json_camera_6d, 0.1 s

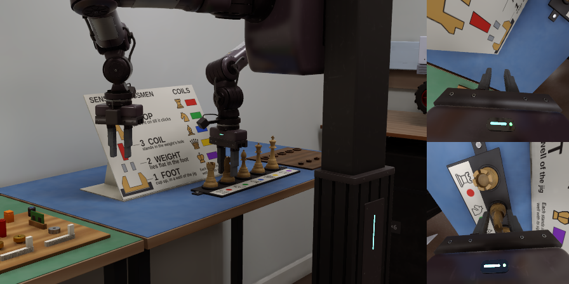R 41 81 1753, 0 98 18, -65 -14 75, 40. L -233 26 1549, 0 98 18, 96 5 -29, 28. Base. Camera 429, 0 -98 -18
{"right": {"position": [0.041, 0.081, 1.753], "rotation": [-0.761, 0.117, -0.639, -0.649, -0.139, 0.748], "gripper": 0.040}, "left": {"position": [-0.233, 0.026, 1.549], "rotation": [0.293, -0.175, 0.940, 0.956, 0.050, -0.289], "gripper": 0.028}, "base": [0.000, 0.000, 0.000]}

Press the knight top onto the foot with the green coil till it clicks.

{"right": {"position": [0.041, 0.072, 1.751], "rotation": [-0.761, 0.116, -0.639, -0.649, -0.139, 0.748], "gripper": 0.040}, "left": {"position": [-0.232, 0.026, 1.549], "rotation": [0.293, -0.174, 0.940, 0.956, 0.052, -0.289], "gripper": 0.028}, "base": [0.000, 0.000, 0.000]}
